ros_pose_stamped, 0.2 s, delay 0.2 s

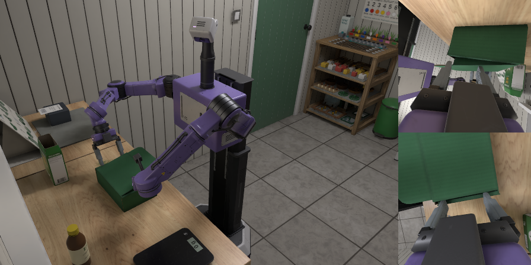R 504 -81 85, -1 46 -89, 100 1 -1, 86. L 475 153 107, -31 -75 -58, 93 -36 -3, 60. Base. Camera 903 1035 904, -53 -67 -52, -79 61 1
right_pose: {position: {x: 0.5044, y: -0.0807, z: 0.0850}, orientation: {x: -0.686, y: -0.689, z: -0.162, w: 0.170}}
right_gripper: {position: 0.0860}
left_pose: {position: {x: 0.4751, y: 0.1535, z: 0.1072}, orientation: {x: 0.728, y: 0.511, z: -0.385, w: 0.246}}
left_gripper: {position: 0.0597}
base: {forward: 0.0000, left: 0.0000, turn_left: 0.000}

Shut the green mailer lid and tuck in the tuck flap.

right_pose: {position: {x: 0.5066, y: -0.0803, z: 0.0754}, orientation: {x: -0.686, y: -0.691, z: -0.160, w: 0.164}}
right_gripper: {position: 0.0859}
left_pose: {position: {x: 0.4984, y: 0.1758, z: 0.1714}, orientation: {x: 0.742, y: 0.503, z: -0.359, w: 0.259}}
left_gripper: {position: 0.0637}
